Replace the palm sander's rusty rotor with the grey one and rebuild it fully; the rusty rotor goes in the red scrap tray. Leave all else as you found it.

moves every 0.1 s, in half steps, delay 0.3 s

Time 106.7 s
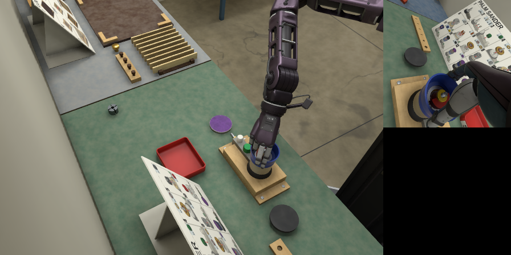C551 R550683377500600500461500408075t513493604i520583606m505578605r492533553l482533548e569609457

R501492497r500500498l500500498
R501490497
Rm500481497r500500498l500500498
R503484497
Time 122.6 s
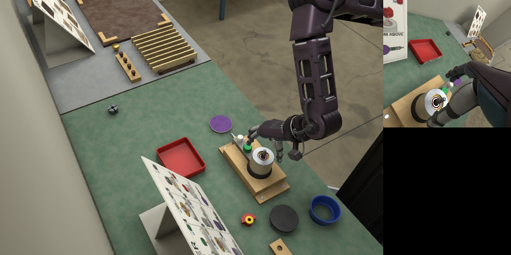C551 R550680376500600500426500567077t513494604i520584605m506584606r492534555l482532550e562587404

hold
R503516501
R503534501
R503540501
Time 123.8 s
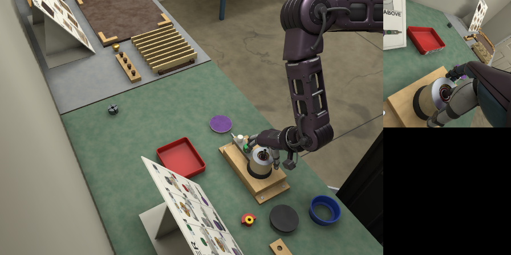C551 R550690377501600500426500568077t513495604i520584606m506584606r492534555l482532550e561594402

Rt499505500i500496500m500496500
Rt500505500i500496500m500496500
Rt500504500i500496500m500495500
Rt500499500i500496500m500495500
Ri500496500m500495500
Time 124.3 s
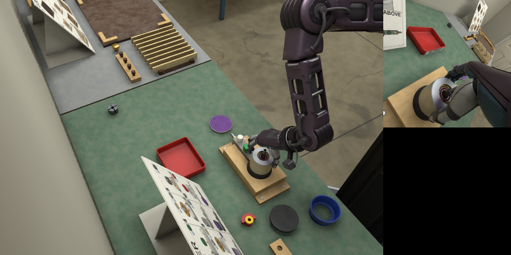C551 R550690377501600500426500568061t512503605i520576606m506577606r492534555l482532550e561594402

Rt500507500i500498500m500498499
Rt501520499i499494500m500493499r500500498l500500498
Rt502532496i499488500m499488498l501500498
Rt502532495i499486499m499486498r500500498l501500498
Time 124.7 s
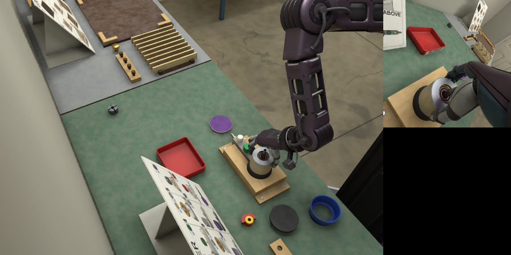C551 R550690377500600500427500568059t512502605i520573606m506573606r492534555l482532550e561594402

Rt502532494i499484498m500484497r500500498l501500498
Rr499500498
Rr499500498l500500498
Rr500500498l500500498
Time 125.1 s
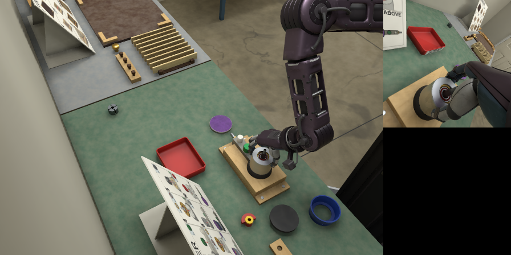C551 R550690377501600500426500568054t513506605i520572605m505573605r492534552l483533547e561594402

hold
Rr500500498l500500498
R502498499499498503500
R502498499499490503500
R502498499500476500500i498485499r500501498l500501499
R502498499500462500500e497502522
R501498497500448500500e493506538
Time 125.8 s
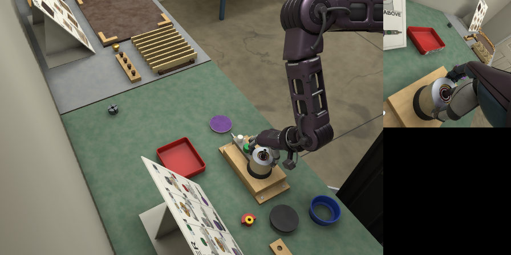C551 R550690377500600500426500568054t513506605i520572605m506573605r492534549l482533545e561594402

R501498497500428500500t495532494r500501499l500501499e490512566
R501500496500402500500e490516593
R501500497500384500500t491532493m501486497e496520619
R501500497500378500500e506526637
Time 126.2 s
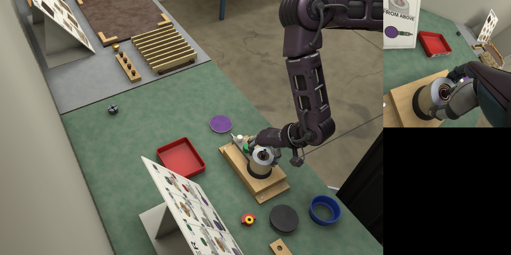C551 R550690377500600500414500551054t519506605i518573605m504572605r492535547l482534544e560594406

R502500499500376500500e517526639
R503500501498376501500t501532494i500486499l500501500
R503500501498386501500
R501500502500400500500
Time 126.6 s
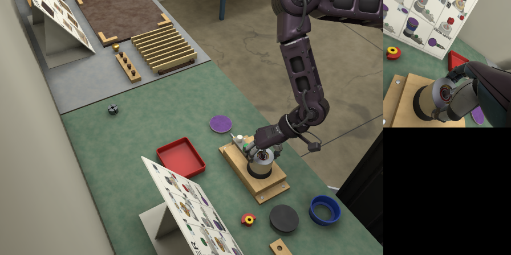C551 R550690376501600500401501485054t511506604i520572605m505573605r492536547l482534543e559598425

R501502502502412499500
R500502500499426498500
R500500500499446498500t503532494
R500500500499462498500
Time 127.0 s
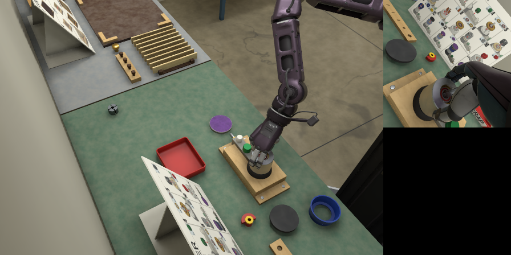C551 R551690377500600501438500422054t510506604i521572606m506573605r492536547l481535543e564600444

R500502500500468500500
R500502500500470500500e499504498
R499500498500472500500e501512504
R499500498500470500500i498485498
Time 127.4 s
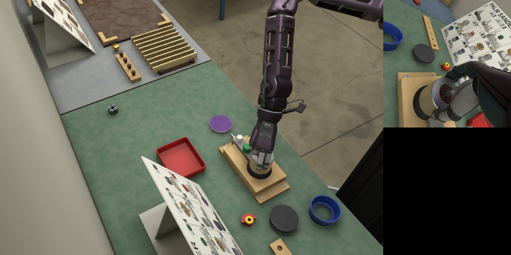C551 R551690377500600500473501404054t512506604i521572606m506573605r492536547l481535543e565600446

R501502497500470500500
R501502497502456499500
R501502497502434499500
R501500497501412497500e490546476
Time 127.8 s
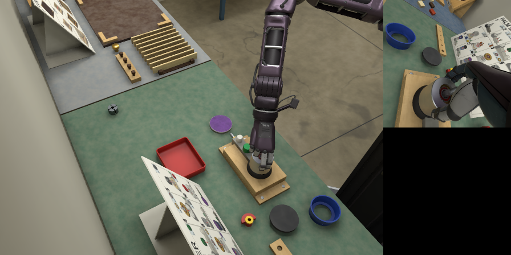C551 R550690377500600500493500400054t512506604i521572605m506573605r492536547l481535543e565603448

R499500498499394498500
R499500496499384498500
R501502496499378498500e473522408
R501500496501384497500e474506399
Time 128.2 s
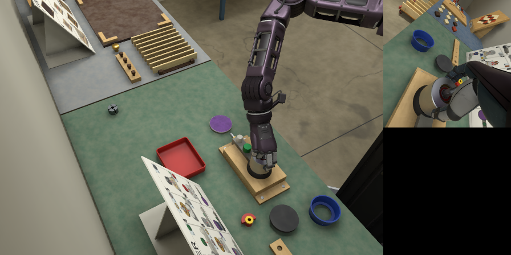C551 R550690377499600501532501405054t513506604i520572605m505573605r492536547l481535543e565612449

R501500496501422497500
R503500495502464499500
hold
hold
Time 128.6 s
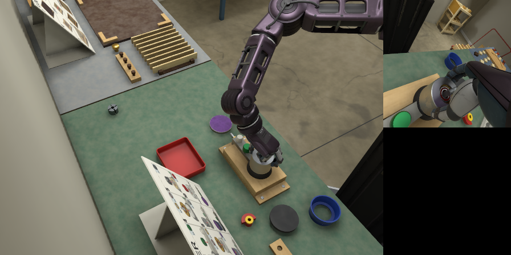C551 R550690377500600500588500453054t513506604i520572605m505573605r492536547l481535543e561616434

Rt500524497i498489500m500488499
Rt500508500i499496500m500496500
Rt500499500i500501500m500501500
Rt500497500i500503500m500503500
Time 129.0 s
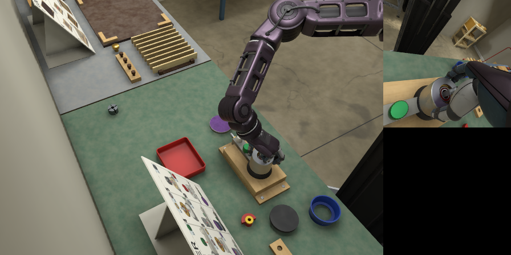C551 R550690377500600500595500468054t513506604i520572605m505573605r492536547l481535543e560616430

R501500497500502500500t500496500i500505500m500505500
R501498497500510500500t500485498i500515499m500515500r500500503l500499503
R502498499500546500500t500488499i500509501m500511500r500499503l500499502
R504498501500586500500t500493500i500506500r500498506l501498505e517488572
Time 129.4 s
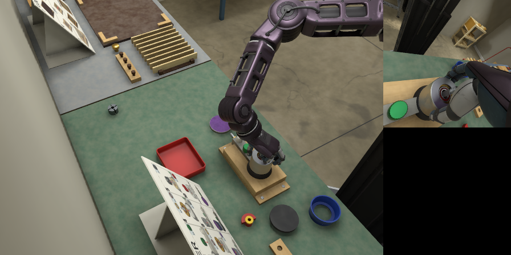C551 R550690377500600500595500468060t513502604i520575605m505575605r492536547l481535543e560616429

R503498503500612500500r500500504l501499502
R503498501498618501500t500502501r500500503
R502498499498614501500r500500502l500500501e525472572
R503498497501606502500m500499500l500500502
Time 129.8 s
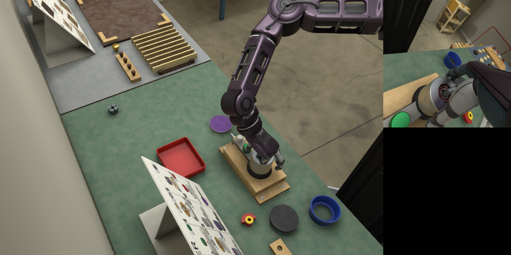C551 R550690377500600501571501429081t513490604i520587605m505587605r492534552l482533547e562614440

R503498497498586501500r500500502
R505498496498558501500r500500501e497450490
R504498499498538501500l500500501
R502498499500530500500e495460478
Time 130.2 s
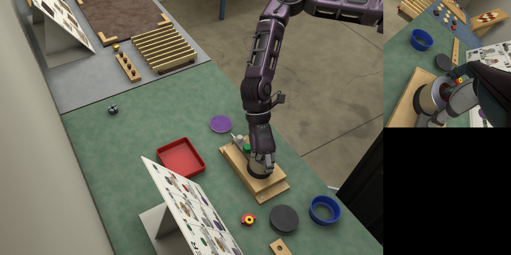C551 R550690377500600501509501400081t513492604i520587605m505587605r492534554l482533549e565607449

R504500499499528498500
R506500498499530498500
R504496499500530500500
R500498500501530502500
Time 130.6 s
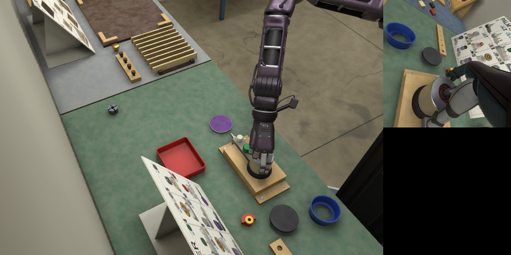C551 R550690377500600500489500401081t513492604i520587605m505586605r492534555l482533549e564600446

R502500499500546500500
R501502497502572499500
R499500498501598502500e509560510
R499496498499614503500
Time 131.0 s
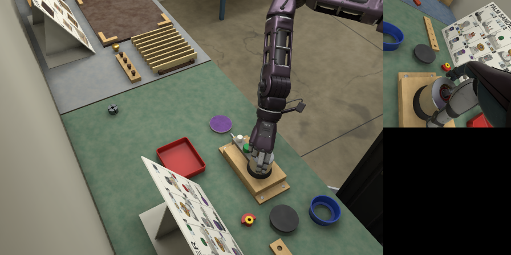C551 R550690377500600500469500405081t513492604i520587605m505586605r492534555l482533549e567607452

R501496496497612503500
R501500496499590503500e480528452
R501500497501566502500
R502500499503554501500
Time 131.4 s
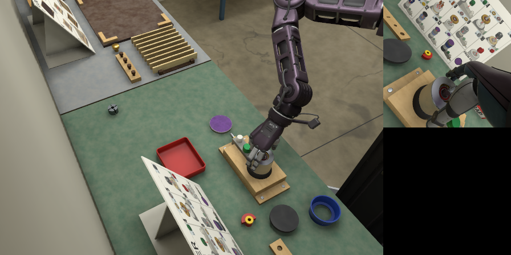C551 R550690377501600500419501442081t513492604i520587605m505586605r492534555l482533549e568617454

R507502496502554499500t500504501i499498500m500497500e472478438
R506502494501560497500t500507500i499496500m500495500e458418394
R501498497502570499500i500496500
R494494502503582501500t499508500i500492500m500491500
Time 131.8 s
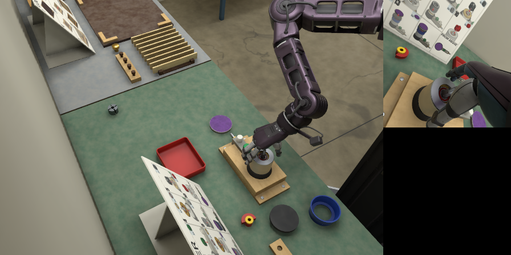C551 R550690377500600500401500484081t513492604i520586605m505586605r492534555l482533549e565622446

R497496503503596501500t499502500i500498500m500498500e493422366
R499496503503604501500t500508501i500496500m500495500r500500499l501500499e503440377
R503496501503576501500t500504500i500496500m500496500r500500501l501500501e508462413
R504498499502532499500
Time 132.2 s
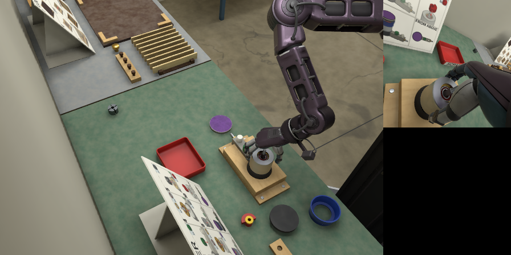C551 R550690376501600499405501531065t513501605i520578606m505578605r492534555l482533549e559608425

R501498502502470499500t500499500i500501500m500499500e503478497
R501500502502420499500t501505500i500499500m500497499r500500499l500500499
R504500501499390498500t500512500i500496500m500494499r500500497l500500498e497494575
R506500500499380498500t500515499i500494500m500494499e498526625
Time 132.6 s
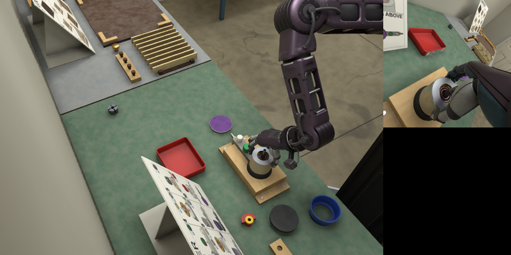C551 R550690377500600500424500565059t512504605i520575606m505575605r492534556l483533550e559599408

R504500501499378498500t499513500m500493500r500500498l500500498e508546655
R503500501500378500500t499515499i499492500m500490499r500500498l500500498e522548661
R503498501498380501500t498513499i499493500r500500498e536546644
R503500501498380501500r500500498l500500498e540534624
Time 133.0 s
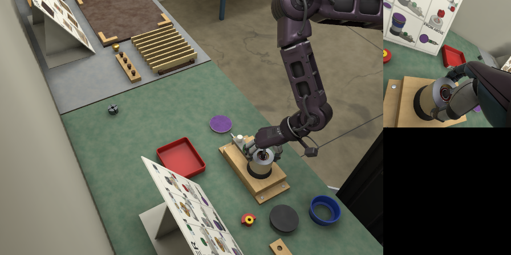C551 R550690377501600500400501502056t514506605i520574605m505574605r492534553l482533548e559598420

R503500501500382500500t498512499i500494500m500492499r500500498
R503500501500386500500t498510499i500496500m500494500r500500498l500501498e515482533
R500500500498408501500t497508500r499500498
R497500499496438499500t497505500i500497500m501495500r499501498l500501498e495466485
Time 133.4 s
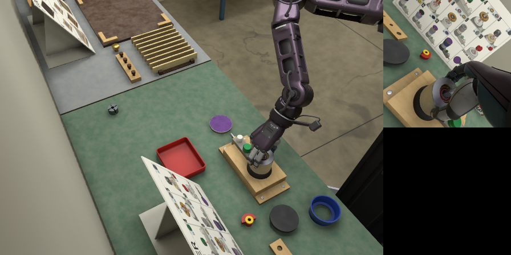C551 R551690377501600501428501431055t514506605i520573605m505574605r492534551l482533546e564606446

R498498501498460501500t497504500i500499500m501496500e493474479
R498500501500468500500t498506500r500501500l500500501e496492489
R497500499500470500500t498508500i499498500m500495500l500500501e498498494
R499500496500470500500t498510499i499496500m500493499r500501500e502514506
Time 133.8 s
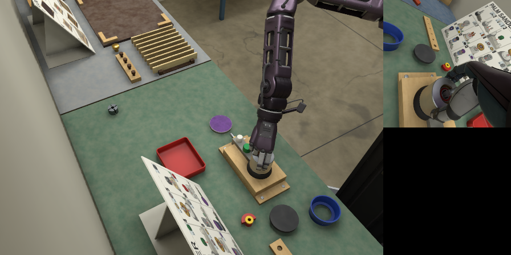C551 R551690377501600500474500403056t514505605i520573605m505574605r491535548l482534544e565602448

R501500497500468500500r500501499l500500499
R501500497500466500500t497510500m500494500
R499500498500444500500t497508500i500498500m500496500
R499500498500418500500t497506500i500499500m500497500
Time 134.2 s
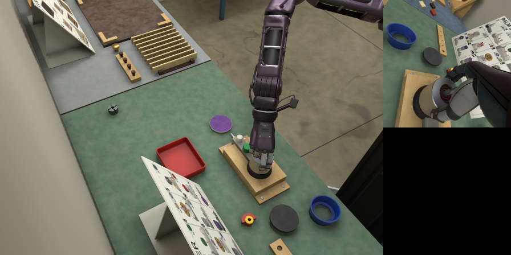C551 R551690377500600501496501400056t514505604i520573605m505573605r491536548l482534544e565603448

R499500498500398500500t497504500i500500501r500499501l501500501
R499500496497388499500t497503500m500498500r500499502l501499502e477532436
R499500496499380498500i500499500r500499503
R501498496499380498500t498507500i500497500m500495500e472510400
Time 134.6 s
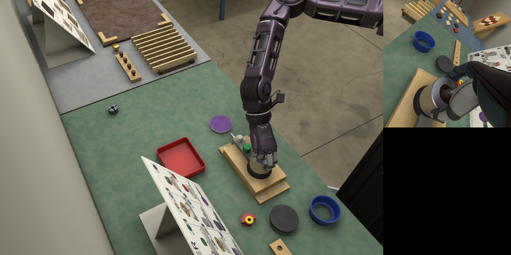C551 R551690377500600501542501409057t514505604i520574605m505574605r492536548l482534544e565614447

R501498496500406500500t499504500i500499500m500498500r499500500
Rt501500500i500501500m500501500r500500498l500501499
R501498497500512500500t500498500i500503500m500503500
R504498499500568500500t499496500i500505500m500505500e511490553
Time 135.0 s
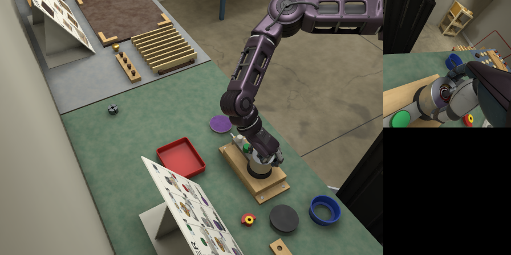C551 R550690377500600500592500461057t514504605i520574606m505574605r491535551l482533546e560616432

R504498501501604502500t499488499i500509500m500511500r500500502l500500501
R503498501501618502500t499490499r500499504l500500502
R502498499498616501500i500505500l500499504e528476579
R502498499498610501500t499498500r500499504
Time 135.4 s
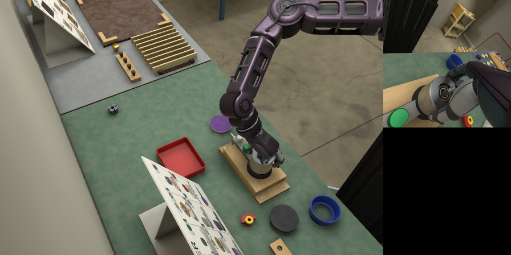C551 R550690377500600500582500443065t514501605i520579606m505578605r492535549l482534545e561616434

R501498497498596501500m500501500r500500502
R503498497498572501500i500502499r500500502l501499502
R503496497498548501500l500500501e494442481
R502498499500536500500l500500501e493452477
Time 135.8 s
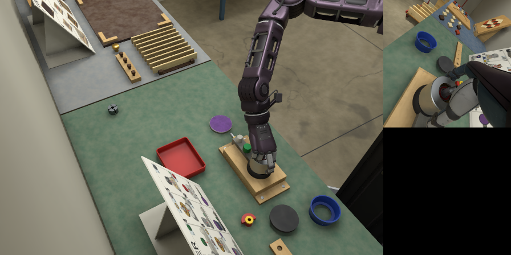C551 R550690377500600501515501401081t513492604i520584606m505586605r492534554l482533549e565609449

R504498499500532500500i500503499e499476490
R506500498499532498500e506514519
R506498498499534498500
R502498499500538500500
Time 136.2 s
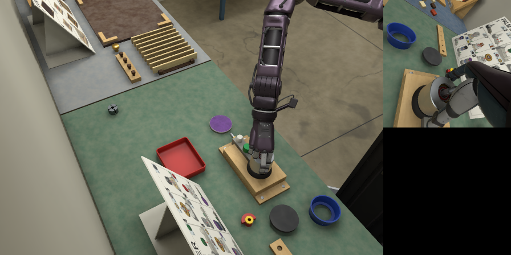C551 R550690377500600501489501401080t512492604i520583606m505586605r492534555l482533550e565601447

R502502499501558502500
R500500500501584502500e517564526
R497498499501608502500
R499496496499616503500
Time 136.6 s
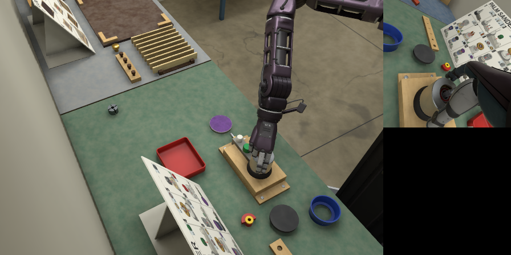C551 R551690377501600501462501408081t512492604i520584606m505586605r492534555l482533550e568610454

R501496496499606503500e480534452
R501498497499588503500
R501500497501572502500e478512444
R505502496502568499500e466468419
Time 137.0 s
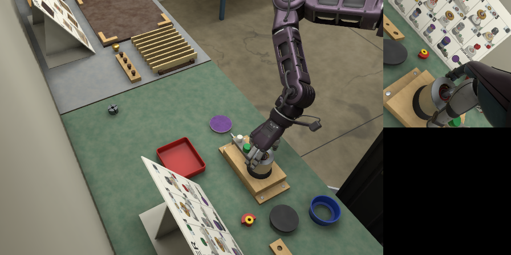C551 R550690377501600500415501448081t512492604i520584606m505586605r492534555l482533550e568618453

R505502496502570499500e456414382
R501498497502576499500
R497496503504584501500
R499496503504598501500e495422365
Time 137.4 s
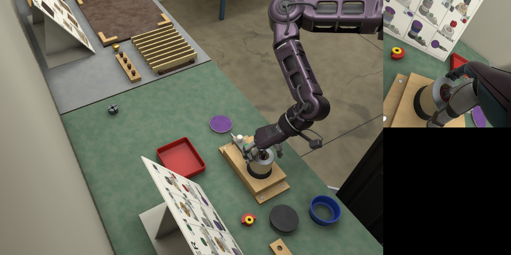C551 R551690377501600499400501494081t512492604i520584606m505586605r492534555l482533550e563620442

R499496503503602501500e504442381
R500496500503572501500
hold
hold
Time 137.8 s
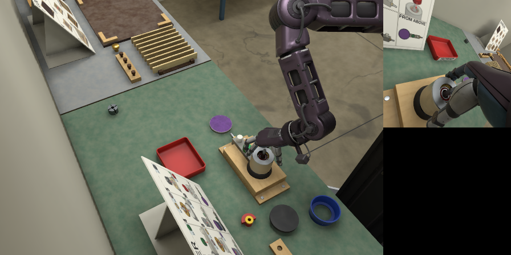C551 R550690377500600499413501550081t512492604i520584606m505586605r492534555l482533550e558603417

R503498501
R504498499500500500500
hold
Rt500509500i500497499m500493500
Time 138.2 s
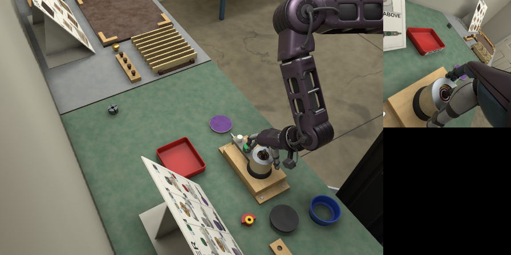C551 R550690377500600500427500568081t512492604i520584606m505586605r492534555l482533550e559600408

Rt500513500i500492499m500488500e502490493
R502498499500498500500t500511500i500491499m500489500
R502498499t500505500i500497500m500495500
Rt500503500i500499500
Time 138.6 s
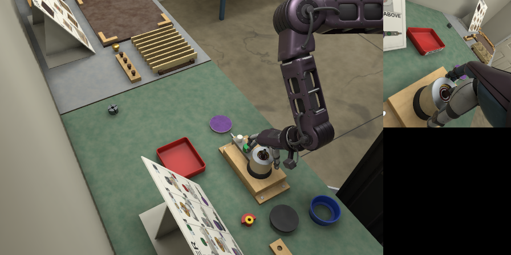C551 R550690377500600500427500568067t513500605i520579606m505580605r492534555l482533550e559600408

R503500501500498500500t500509500i500497500m500496500r500500499l501500499
R502500499500488500500t500514499i500493500m500493499r500500497l501500498
R502500499500450500500t501517499i500493500m500492499e500482515
R502498499500412500500t500516499i499493500m500492499l500500498
R503500501502388499500t500512500i500495500m500494500r500500498l500500498e496500585
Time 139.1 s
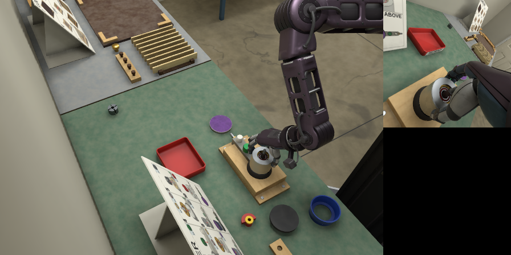C551 R550690377500600500426500567058t513505604i520575605m505575605r492534555l482533550e559599408

R502500499500380500500t499509500i500497500m500496500r500500498e499534635
R503500501500380500500t499507500i500498500m500497500r500500498l500500498e511552658
R503500501498380501500t499506500i500499500r500501498l500501498e526550660
R502500499500380500500t499505500m500498500r500501499l500501499e536544640
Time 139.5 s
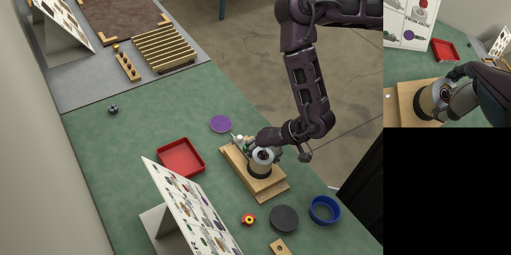C551 R550690377501600500403501525056t513506604i520574605m505574605r492533552l482533547e559597414

R500500500500380500500r500501500l500500501e539530614
R500502500500384500500t499506500i500498500
R502502499497392499500t499508500i500497500m501496500e510478518
R499500498497416499500t498508500l500500499
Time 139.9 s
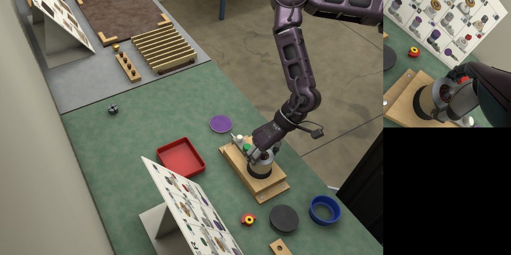C551 R551690377501600501419502441057t513505604i520574605m505575605r492534550l482534545e564606447

R497498499496444499500t499507500
R497498499498462501500t499506500
R499500498500470500500
R499500498500470500500
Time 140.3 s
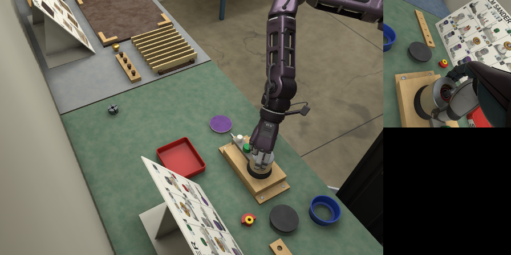C551 R551690377501600501466501406056t513506604i520574605m505575605r492535550l482533546e565602448

R499500496500470500500
R501500496498468501500
R501500497500462500500m500497500
R499500498500438500500i499499501l501500501
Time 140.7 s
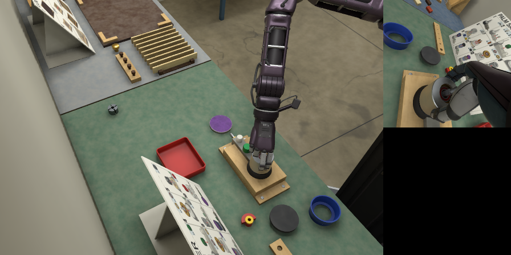C551 R550690377500600501488501401057t513505605i520574605m506575605r492535550l482534545e565600446

R501500497500412500500t498506500m500498500
R501500497499392498500t498508500i499497500m500497500
R501500497499386498500t498512500i500495500m500495500l500501500e476528430
R501500496499382498500t498517499i500493500m500492499r500501499l500501499
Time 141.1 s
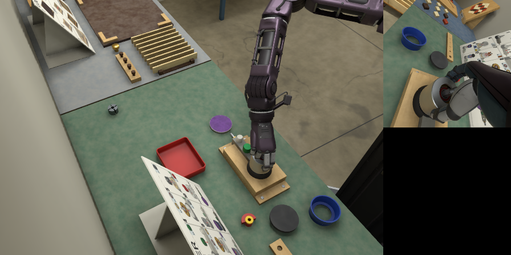C551 R550690377500600501515501401057t513505604i520574605m506574605r492535550l482533545e566609449

R501498496499384498500t499514499i500494500m500493499r500500499l500500499e476506405
R503498495500418500500t499505500i499498500m500498500
R503498497502466499500t500499500i499501500m500501500r500499501l500499501
R503498497502530499500t499497500i499504500m500504500r500500501
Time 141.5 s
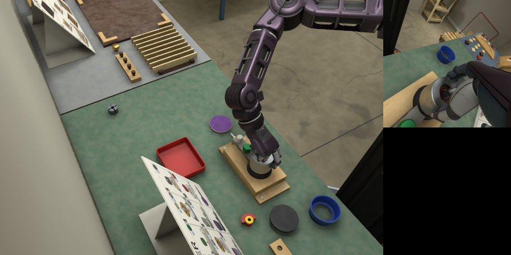C551 R550690377499600500577500436056t514506605i520574606m506574606r492535550l482534545e562616439

R504498499502580499500t498495500i500505500m500506500e513488561
R503500501500610500500t498487499i500511500m500511500r500500502l500500501
R503498501500618500500t499489499i500507500r500500503l500500502
R503498501500616500500t500494499i500505499l500500502e526474574
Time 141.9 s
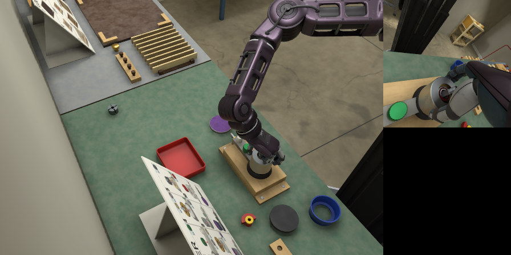C551 R550690376500600500589500454061t514503605i520576606m506577606r492534550l482533546e561616435

R504498499501608502500l500500502
R503498497498590501500r500500502
R503498497498564501500l500500501e498448494
R502498499498544501500l500500501
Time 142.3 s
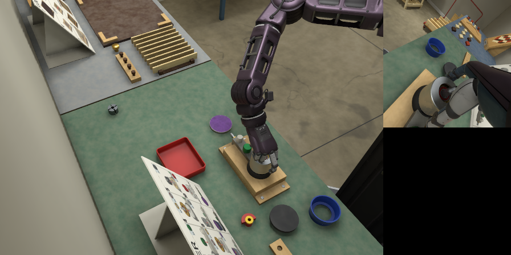C551 R550690377500600501542501409080t513492604i520583606m506586606r492534553l482533548e564612447

R502498499500534500500r500499501e496460480
R506500498499532498500
R506500498499532498500l501500501
R504496499500534500500e515546539
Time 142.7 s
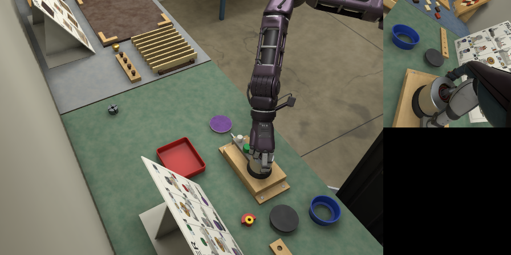C551 R550689377500600500495500400080t513492604i520583606m506586606r492534555l482533549e565602447

R502500499500544500500
R502500499503570501500
R500500500501596502500
R497496499499612503500e499550490
